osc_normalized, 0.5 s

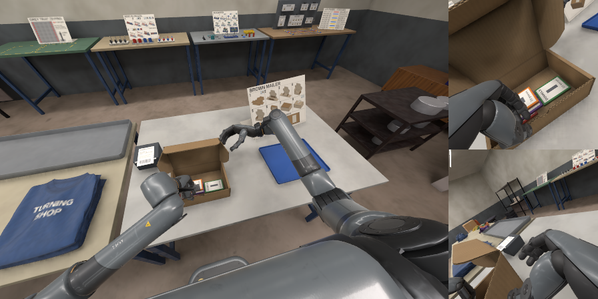R 560 -145 984, -42 81 -42, 89 45 -3, 52, tips 16 12 124, 27 81 125, 6 80 125, -16 81 121. L 403 43 895, -21 -16 -96, -98 8 20, 7, tips 17 -37 123, 25 -61 124, 6 -61 124, -14 -61 121. Base. Head -14 49. Camera 125 -20 1460, 64 -16 -75, -25 -97 0

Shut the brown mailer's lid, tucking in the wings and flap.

[0.000, 0.000, 0.000, 0.000, 0.000, 0.000, -0.07, 0.000, 0.000, 0.000, 0.000, 0.000, 0.000, 0.000, 0.000, 0.000, 0.000, 0.000, 0.000, 0.049, 0.421, 0.203, -0.590, 0.078, -0.302, -0.09, 0.000, 0.113, 0.007, 0.007, -0.103, 0.000, 0.000, -0.107, 0.006, -0.006, -0.103, 0.000, 0.000, 0.000, 0.000, 0.000, 0.000]
